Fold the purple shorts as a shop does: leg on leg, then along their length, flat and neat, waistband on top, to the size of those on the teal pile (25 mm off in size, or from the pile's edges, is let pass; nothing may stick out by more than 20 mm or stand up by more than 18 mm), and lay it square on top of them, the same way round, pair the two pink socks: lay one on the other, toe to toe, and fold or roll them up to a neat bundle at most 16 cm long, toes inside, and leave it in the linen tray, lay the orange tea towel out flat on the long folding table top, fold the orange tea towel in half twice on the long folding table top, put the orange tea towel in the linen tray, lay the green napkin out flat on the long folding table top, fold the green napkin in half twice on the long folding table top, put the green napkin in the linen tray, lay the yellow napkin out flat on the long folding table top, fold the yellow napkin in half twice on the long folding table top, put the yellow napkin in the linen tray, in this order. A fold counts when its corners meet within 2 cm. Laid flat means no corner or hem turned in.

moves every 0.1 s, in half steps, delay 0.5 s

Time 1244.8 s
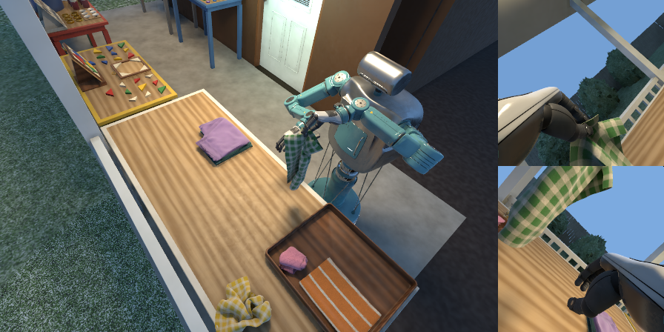C550 R550746483460588473429452449025t515527624i521566625m504566625e567743575 L561674438440577477572564528000t517463626i522452625m505454625e659663406

B502479521
B501487513
hold
hold
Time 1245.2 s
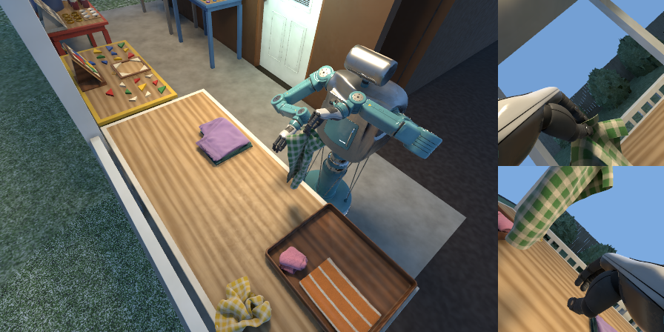C550 R546746482465588467437452439025t515527624i521566625m504566625e551743576 L563674440444577468567564538000t517463626i522452625m505454625e665663421

B500500500
hold
hold
hold
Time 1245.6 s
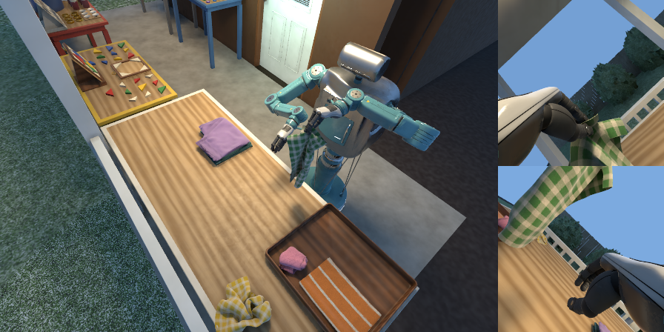C550 R544746482467588465440452436025t515527624i521566625m504566625e546743576 L564674441446577465565564542000t517463626i522452625m505454625e666663426

hold
hold
hold
hold
